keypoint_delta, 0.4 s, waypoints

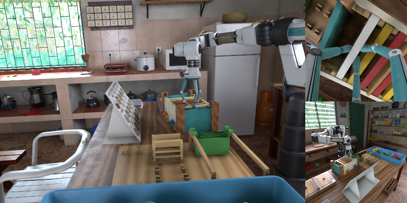R 194 341 1142, -2 100 -7, -18 7 98, 19, tips 0 -16 201, 13 9 200, -12 9 199. Base. Camera 496, -1 26 97, 100 4 0

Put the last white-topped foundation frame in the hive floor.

R499498501501501505503500496t500500499i500499500m500499500 B500500500
